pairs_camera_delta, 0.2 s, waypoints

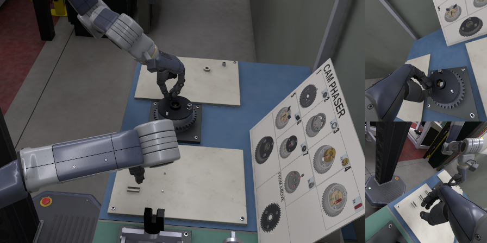R -96 111 877, -4 72 69, -28 -67 69, 10, tips 15 35 125, 23 59 125, 6 60 125, -10 40 66, -21 39 60. L -34 -80 1136, -3 74 68, -89 28 -35, 4, tips 15 -36 125, 24 -55 125, 7 -56 125, -10 -40 66, -22 -39 60. Base. Camera 802, 4 -72 -69

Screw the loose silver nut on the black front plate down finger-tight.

R: position x=+0 y=-1 z=+1 grip=+1 thumb thumb_x=+0 thumb_y=+1 thumb_z=+0 index index_x=+1 index_y=+0 index_z=+0 middle middle_x=+0 middle_y=+1 middle_z=+0 ring ring_x=+0 ring_y=+0 ring_z=+0 little little_x=+0 little_y=+0 little_z=+0 | L: position x=-1 y=+2 z=+4 rotation rx=-0.5 ry=+18.5 rz=+18.3 grip=-4 thumb thumb_x=+0 thumb_y=-14 thumb_z=-4 index index_x=-1 index_y=+5 index_z=-1 middle middle_x=-1 middle_y=+5 middle_z=-2 ring ring_x=+0 ring_y=+0 ring_z=-3 little little_x=+1 little_y=+0 little_z=-3 | base forward=+0 left=-1 turn_left=+0.0
